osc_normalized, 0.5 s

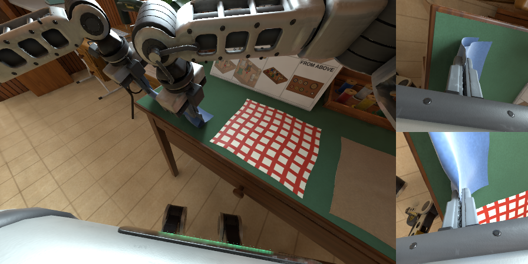R 386 62 841, 29 -16 -94, 83 -45 33, 3. L 477 234 840, 30 -16 -94, 83 -44 34, 2. Base. Head 8 52. Camera 114 10 1101, 61 9 -79, 14 -99 0

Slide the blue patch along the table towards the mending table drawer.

[-0.195, 0.107, -0.159, -0.123, -0.224, -0.001, 0.90, -0.186, 0.100, -0.153, -0.118, -0.224, 0.003, 1.00, 0.000, 0.000, 0.000, 0.000, 0.000]
